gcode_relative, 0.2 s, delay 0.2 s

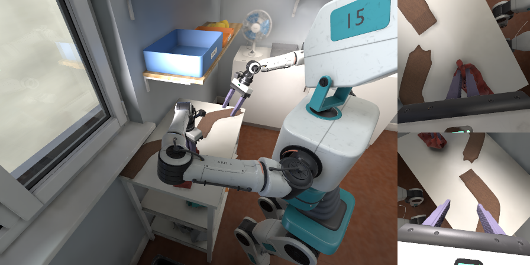R 515 -143 902, 18 46 -87, 93 -37 0, 79. L 480 194 853, 0 -9 -100, -100 1 0, 12. Base. Camera 6 631 1545, 52 -54 -66, -73 -68 -2

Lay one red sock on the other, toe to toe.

T2 G91 G1 X-1.7 Y11.0 Z-0.4 A-6.1 B-0.2 C3.8 S6.6
